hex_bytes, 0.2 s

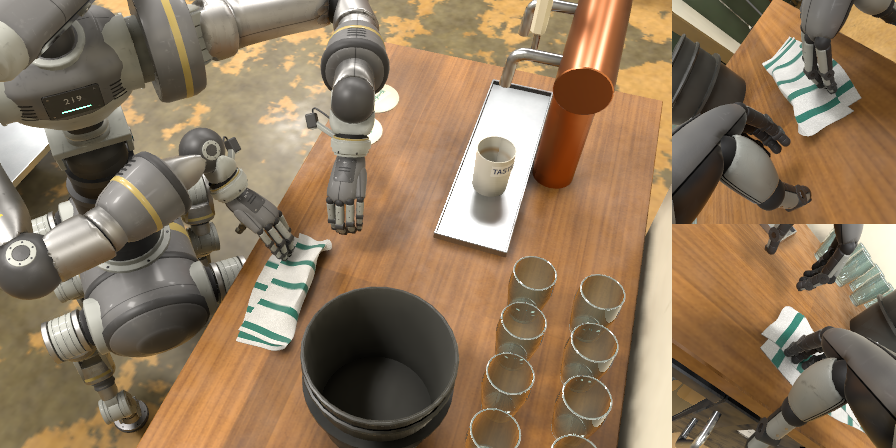R -138 954 787, -4 100 -4, 91 3 -41, 81, tips 13 -10 103, 18 89 104, 4 90 106, -11 90 103, -24 88 86. L 3 917 809, 14 99 3, 27 -6 96, 45, tips 12 -11 105, 17 -68 106, 4 -68 105, -11 -68 102, -23 -70 92. Camera 1869, -1 76 65, 100 1 0

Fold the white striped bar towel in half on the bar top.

7E67DC802800800800000800800800800800800800800800800800800800800800800800800800800800728800800800800800800800800800800800800800800800
